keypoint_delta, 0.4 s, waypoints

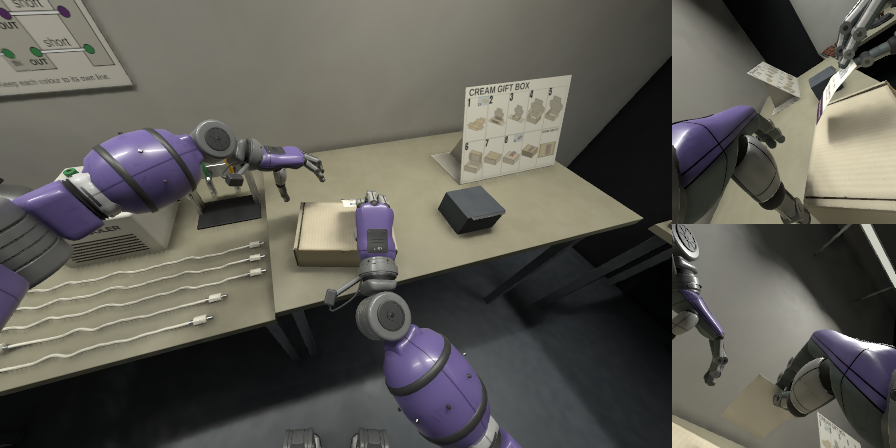R 55 335 333, 0 38 93, 0 -93 38, 0, tips 15 39 124, 21 50 125, 4 51 125, -13 47 121. L -83 376 440, 26 96 13, -85 29 -44, 88, tips 15 5 125, 21 -98 126, 4 -98 125, -13 -99 122. Base. Head 0 50. Camera 520, 0 76 64, 100 0 0

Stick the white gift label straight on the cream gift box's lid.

R488565493502499499502499499t501508497i499493497m500497499r500500500 L500500500505499502497501498t500500500i500501500m500500500r500500500 B500500500 E501500
